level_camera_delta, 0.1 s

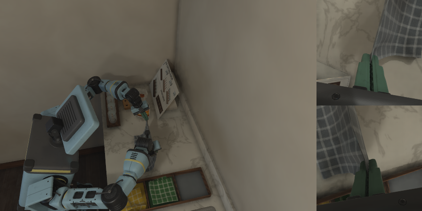R -8 1219 812, 28 88 38, 90 -37 21, 2. L -71 1203 1064, 41 90 -14, -90 38 -21, 2. Base. Camera 1396, 1 71 70, 100 -1 0

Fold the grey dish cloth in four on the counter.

R519520503500500502498 L518519504500500503498 B500500500
